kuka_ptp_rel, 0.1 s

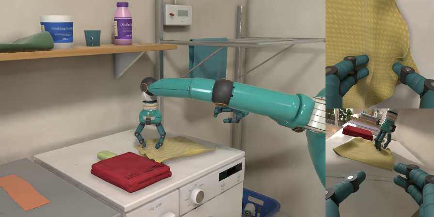R joints 78 30 -38 111 61 -40 69, 497 170 936, 23 96 -17, 93 -16 33, 45, tips 0 -32 145, 12 30 146, -12 30 146. L joints -53 142 71 40 -62 87 30, 592 507 867, 0 -1 -100, 79 61 0, 37, tips 0 29 145, 12 -25 146, -12 -24 146. Torso joints 333. Camera -362 1394 1317, 69 -69 -23, -71 -71 0

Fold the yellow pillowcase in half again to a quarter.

R: GRIP(45.4)
L: GRIP(35.7)
